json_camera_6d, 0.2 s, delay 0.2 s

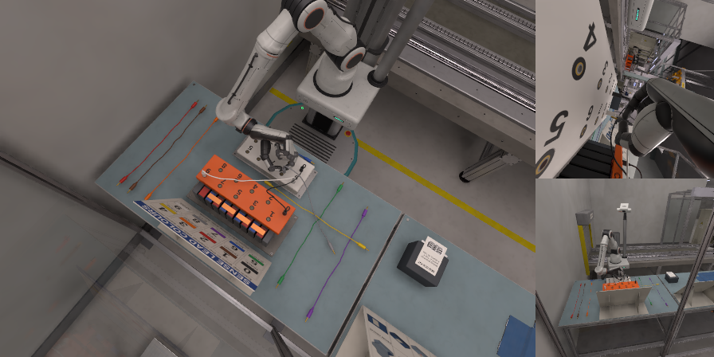R 63 -27 1098, 27 96 4, 96 -27 6, 0, tips 26 52 155, 26 78 158, 9 64 89, -14 61 79, -31 59 72. Base. Camera 1113, 5 -35 -94
{"arm": {"position": [0.063, -0.027, 1.098], "rotation": [-0.070, -0.025, 0.997, 0.960, -0.274, 0.060], "gripper": 0.000, "thumb": [0.026, 0.052, 0.155], "index": [0.026, 0.078, 0.158], "middle": [0.009, 0.064, 0.089], "ring": [-0.014, 0.061, 0.079], "little": [-0.031, 0.059, 0.072]}, "base": [0.000, 0.000, 0.000]}

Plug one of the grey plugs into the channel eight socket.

{"arm": {"position": [0.064, -0.031, 1.085], "rotation": [-0.068, -0.023, 0.997, 0.959, -0.275, 0.059], "gripper": 0.000, "thumb": [0.026, 0.056, 0.153], "index": [0.026, 0.075, 0.156], "middle": [0.009, 0.063, 0.093], "ring": [-0.014, 0.060, 0.083], "little": [-0.030, 0.058, 0.075]}, "base": [0.000, 0.000, 0.000]}
